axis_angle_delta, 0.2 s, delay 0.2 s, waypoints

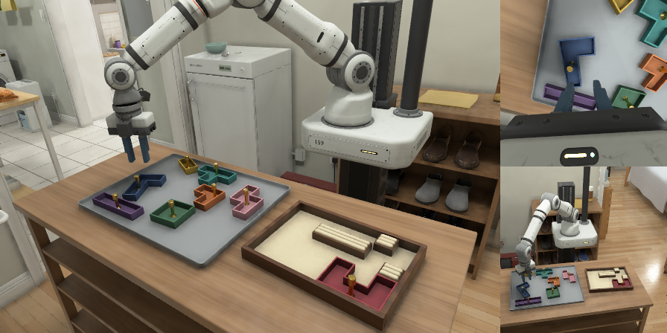R 597 -367 977, 0 0 -100, -43 90 0, 32. Base. Camera 1131 409 1378, -71 -54 -45, -58 81 -6

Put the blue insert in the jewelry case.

position: -0.4 -3.2 -3.4; rotation: -0.93 0.37 -0.03 0.4
base: 0.0 0.0 0.1
